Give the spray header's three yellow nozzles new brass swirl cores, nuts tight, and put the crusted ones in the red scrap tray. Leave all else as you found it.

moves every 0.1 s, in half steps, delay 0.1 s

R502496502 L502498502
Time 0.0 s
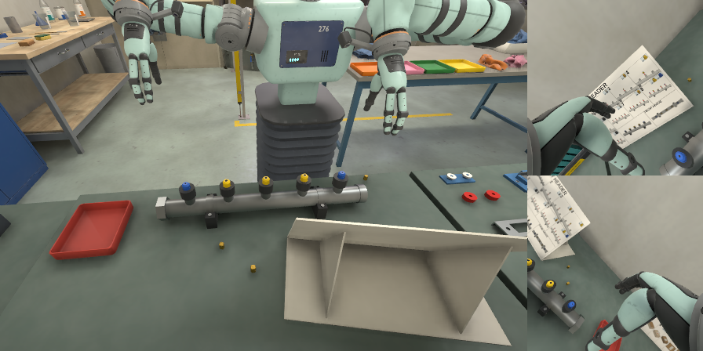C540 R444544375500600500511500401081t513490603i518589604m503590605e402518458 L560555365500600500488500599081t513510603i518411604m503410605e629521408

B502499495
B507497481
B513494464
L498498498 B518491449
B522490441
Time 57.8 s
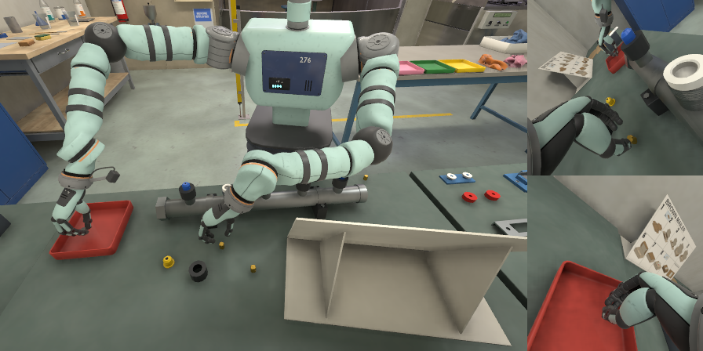C540 R388624344500600501454501411005t513530604i520546605m506548605e400535423 L475618337500600500594500535024t513479605i520442605m505442605e565576373

R504500503500502500500t499507498i500499500m499495498
hold
Rt499507498
Ri500498499
hold
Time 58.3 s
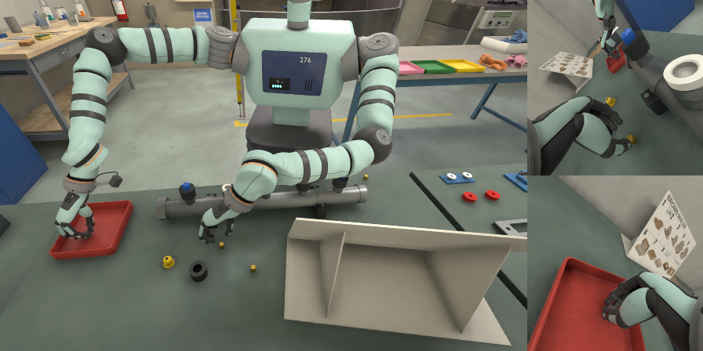C540 R388625344500600500453501412005t513530604i520547605m505548606e401535423 L475618337500600500594500535024t513479605i520442605m505442605e565576373

R506496503
R508496503
hold
hold
L502516498
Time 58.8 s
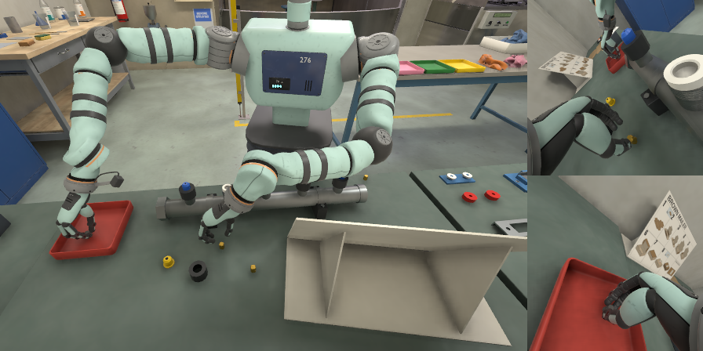C540 R389625344500600500453501411005t513530604i520546605m505548606e400535423 L475618337500600500594500535024t513479605i520442605m505442605e565576373

L503534496
L502534498
L502524500
R504494503 L504512503
L504502503
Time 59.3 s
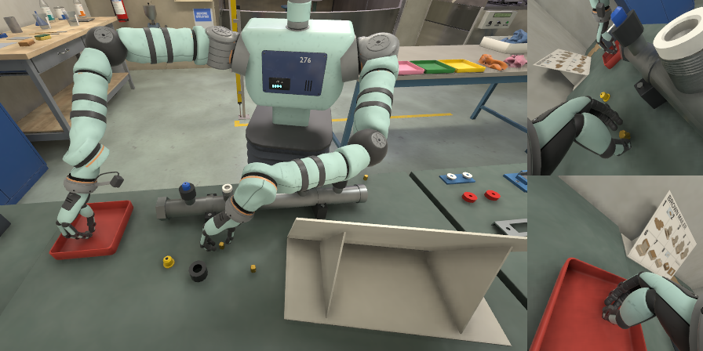C540 R389625344500600501453501412005t513530604i520546605m505548606e400535423 L475626336500600500594500535024t513479605i520442605m505442605e564580375

hold
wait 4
L502494502
hold
hold
hold
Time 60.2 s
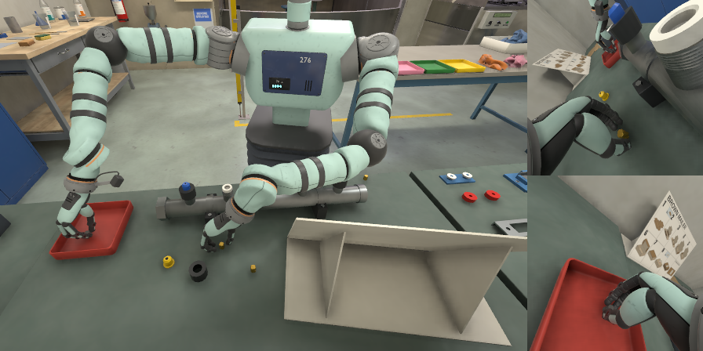C540 R389625344500600500453501412005t513530604i520546605m505548606e400535423 L475626336500600500594500535024t513479605i520442605m505442605e564579375

L504496503t500495500i500504500m500505500
hold
Lt500495500i500504500m500505500
Lt500495500i500505500m500505500
L502496502500498500500t500496500m500505500
Lt499496500i500505500m500505500
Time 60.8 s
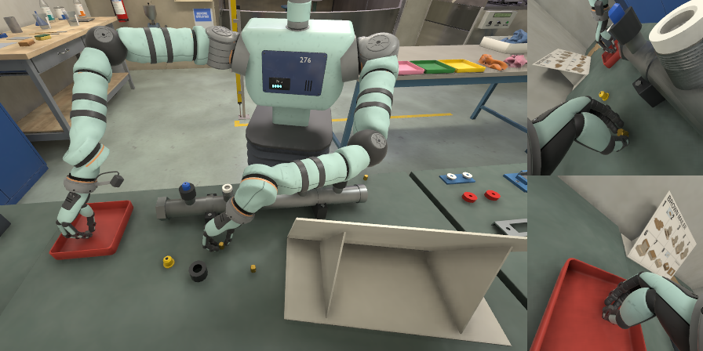C540 R389625344500600500453501412005t513530604i520546605m505548606e400535423 L475626336500600500594500535010t513472605i520449605m505450606e564580375

Lt499495500i500505500m500506500
Lt499500500i500505500m500501500
L504496503500498500500t500497499i500501500m500502499
Lt501492497i499502499m500503498
Lt502487496i499503498m500505497
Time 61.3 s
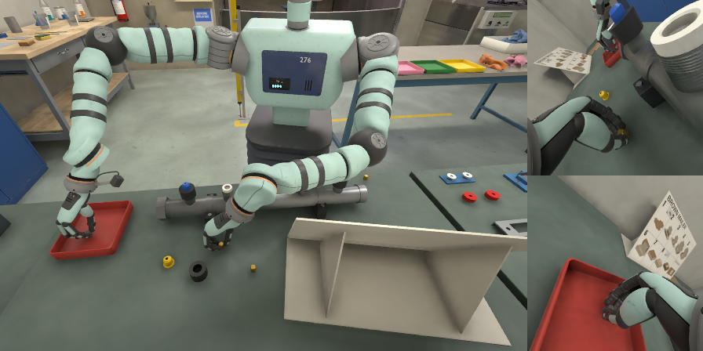C540 R389625344500600500453501412005t513530604i520546605m505548606e400535423 L475626336500600500593500536007t513471605i520451606m505452606e564580374

L502494502t501489496
L502480502500502500500t501490497i499505498m500505498
L502462502500504500500m499506498
L504436503e505466483
L504412503
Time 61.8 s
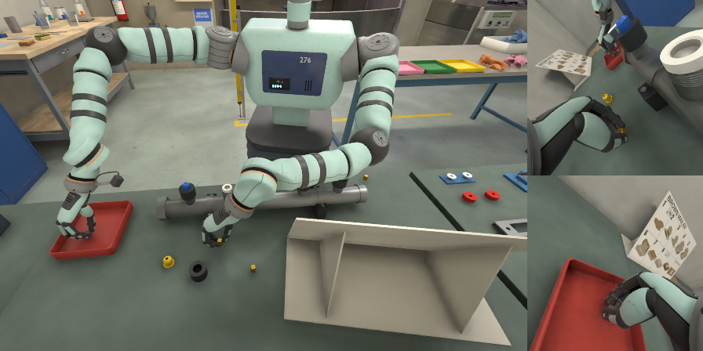C540 R389625344500600501453501412005t513530604i520546605m505548606e400535423 L475618336500600500594500535005t513469604i520451605m505453606e565576372

L504400501t501489496i499506498
L502398502
L502400512
L504406523t501490497
L506420548
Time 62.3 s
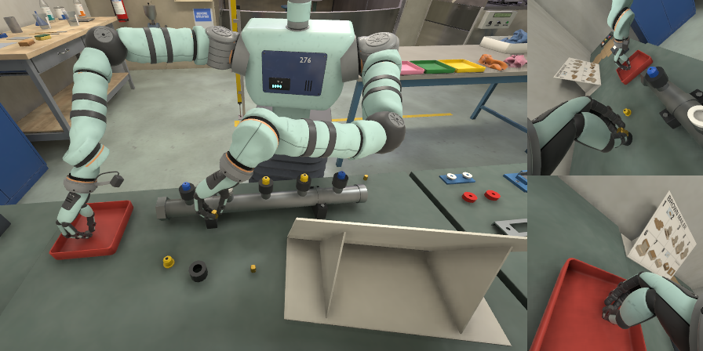C540 R389625344500600501453501412005t513530604i520546605m505548606e400535423 L475592339500600500594500535004t513469604i520451605m505453605e566562367

L510442573
R504496503 L511468589
L511494593
Rm500494497 L509526579502502500500
L506550558
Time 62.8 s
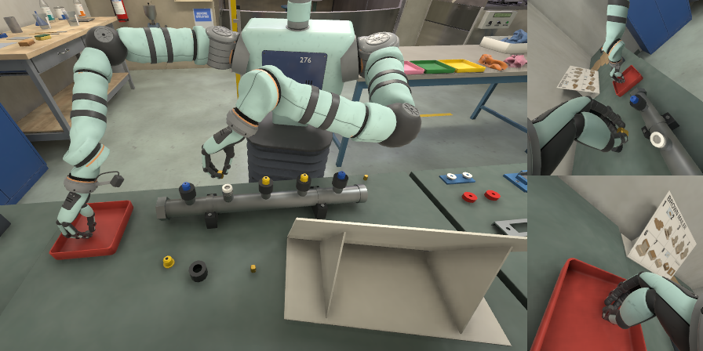C540 R389625344500600500453501412005t513530604i520546605m505548606e400535423 L478587360500600499594500535004t513469604i521451605m505454605e571561366

L505548531
L502534511
L501518504
hold
Rt499508497i499498500
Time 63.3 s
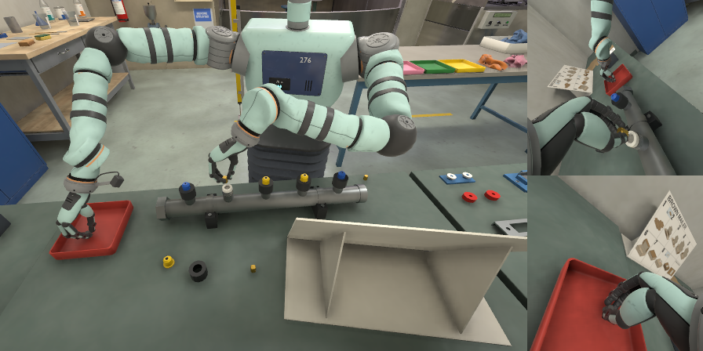C540 R389625344500600501453501412005t513529604i520546605m505548606e400535423 L478595364500600500594500534004t513469604i521451605m505454605e572566367

hold
Rt500509497m500493497
Ri499498499
hold
hold
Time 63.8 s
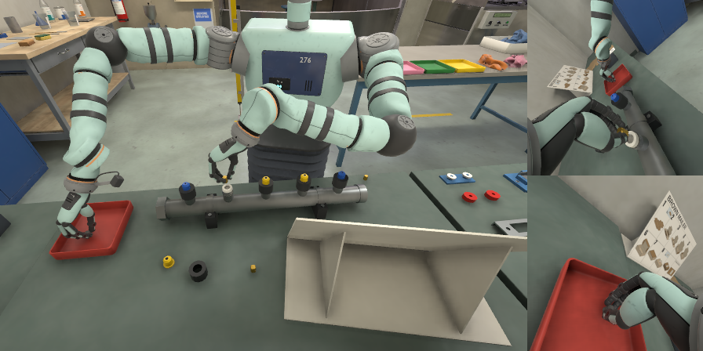C540 R389625344500600501453501412005t513530604i520546605m505548606e400535423 L478595364500600500594500534004t513469604i521451605m505454605e572566367

L506506499
L509514495
L507514497t500490497i498507498
L502510500
L502508502
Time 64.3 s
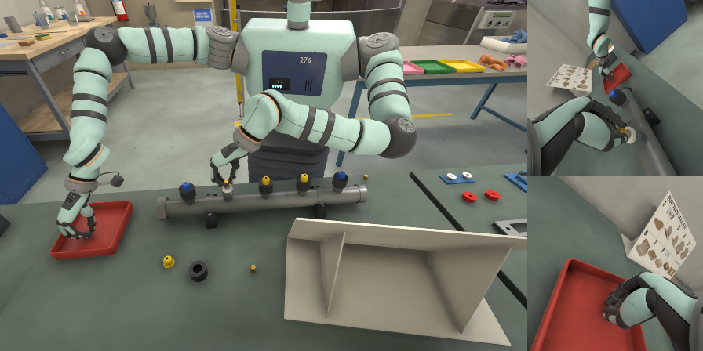C540 R389625344500600501453501412005t513530604i520546605m505548606e400535423 L478598363500600500594500534004t513469604i520451606m505454605e573568368

L502506502
hold
L504500503
hold
hold
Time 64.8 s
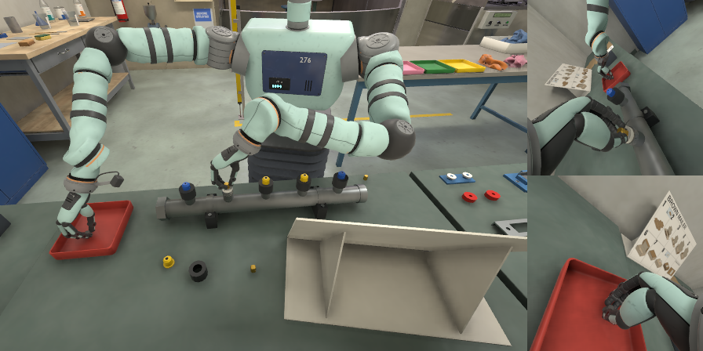C540 R389625344500600501453501412005t513530604i520546605m505548606e400535423 L478600363500600500594500534004t513469604i520451606m505454605e573569368

L502498500
L502500500
hold
hold
hold
Rt500504499i500499500m500496499 Lt500495499i499504499m500502499
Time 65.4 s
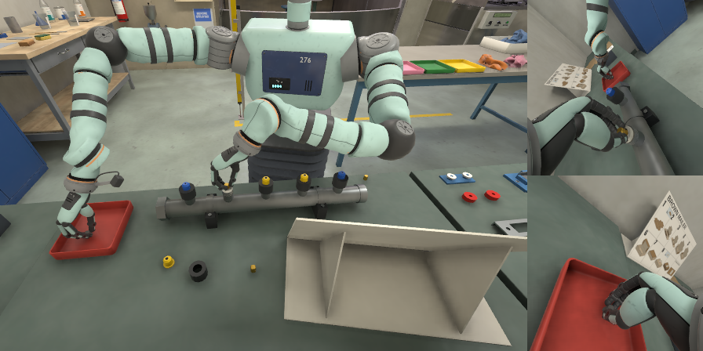C540 R389625344500600500453501412005t513530604i520546605m505548606e400535423 L478600363500600500594500534004t513469604i520451606m505454605e573570368

Rt499500500i500499500m500499500 L502496502500498500500t499500500i500501500m500501500
Rt500499500i500501500m500501500 Lt500501500i500499500m500499500
R502496502500502500500t500498500i500502500m500502500 Lt500501500i500498500m500498500
Rt500498500i500503500m500502500 Lt500502500i500497500m500497500
Rt500498500i500504500m500503500 L504498503500498500500t500502500i500497500m500497500
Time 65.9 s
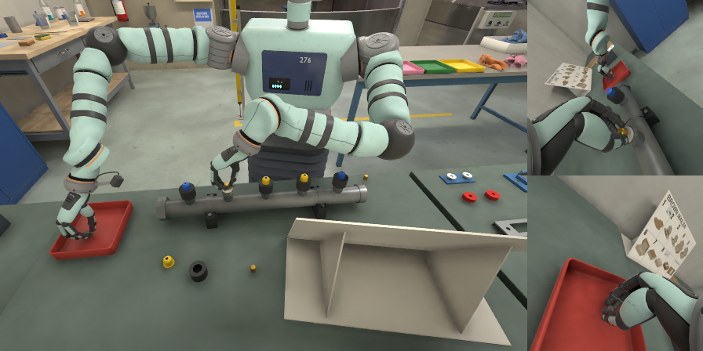C540 R389625344501600501453501412010t512527604i520548605m505550606e401535423 L478600363500600500594500535009t513471605i520449606m505452606e573569368

R504496503498502502500t500492500i500510500m500509499 Lt500508500i500492500m500491500
R504494503t500491500i500511500m500510499 L502494502i500494500
R504484501500502500500t500493500i500509500 L502484502m501493500
R506470501500504500500i500505500 L504468501500502500500
R510448500500508500500m500501500 L510442500
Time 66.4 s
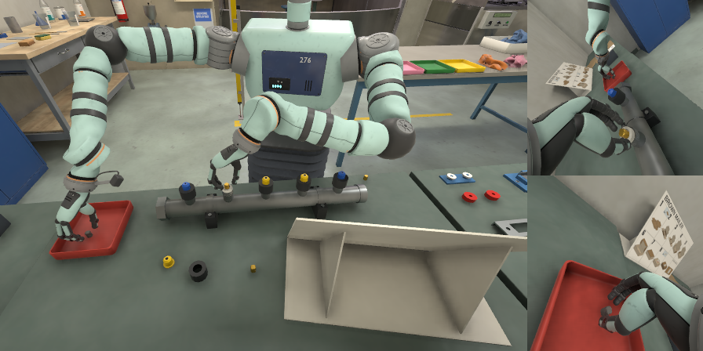C540 R389622343500600500451500413029t512519604i520560605m505561605e400533424 L478597363500600501594499535024t513479605i520442606m505443606e573567368

R521428497500510500500 L520422501500502502500
R542422491500510500500 L553434501
R562426484500510500500e518458487 L589458499500500500500
R581444477502510500500 L608480496
R594464473502510500500 L612492495
